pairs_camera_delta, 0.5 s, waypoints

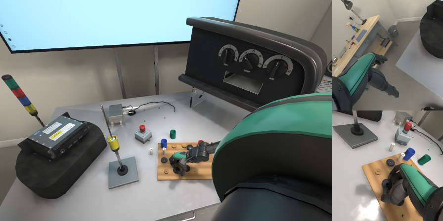R 51 309 764, -16 90 40, -62 -41 67, 17, tips 17 23 107, 17 67 108, 7 44 68, -10 40 61, -21 40 55. L -509 330 334, 0 79 61, 97 14 -18, 96, tips 15 12 123, 21 -106 124, 4 -106 125, -13 -107 122, -28 -104 102. Base. Head -42 38. Camera 1486, 0 -79 -62

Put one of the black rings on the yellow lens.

R: position x=-9 y=-27 z=-21 rotation rx=+0.0 ry=+0.4 rz=+0.3 grip=-15 thumb thumb_x=+0 thumb_y=+2 thumb_z=-1 index index_x=+1 index_y=-5 index_z=-2 middle middle_x=+0 middle_y=+1 middle_z=-4 ring ring_x=+0 ring_y=+1 ring_z=-2 little little_x=+0 little_y=+1 little_z=-2 | L: position x=+0 y=+0 z=+0 | base forward=+0 left=+0 turn_left=+0.0
